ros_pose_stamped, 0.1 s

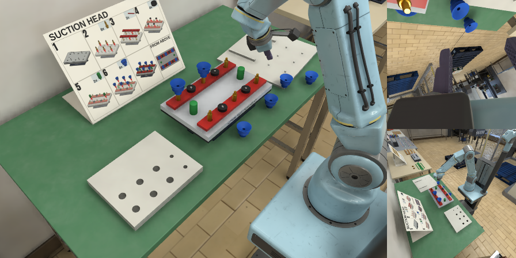R 435 -205 184, -14 -49 -86, 63 -72 30, 60. Base. Camera 31 583 769, 46 -50 -73, -74 -67 0
pose: {position: {x: 0.4346, y: -0.2054, z: 0.1844}, orientation: {x: 0.914, y: 0.306, z: -0.152, w: 0.218}}
gripper: {position: 0.0599}
base: {forward: 0.0000, left: 0.0000, turn_left: 0.000}

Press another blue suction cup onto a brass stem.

pose: {position: {x: 0.4152, y: -0.2499, z: 0.1842}, orientation: {x: 0.943, y: 0.266, z: -0.106, w: 0.168}}
base: {forward: 0.0000, left: -0.0001, turn_left: 0.000}
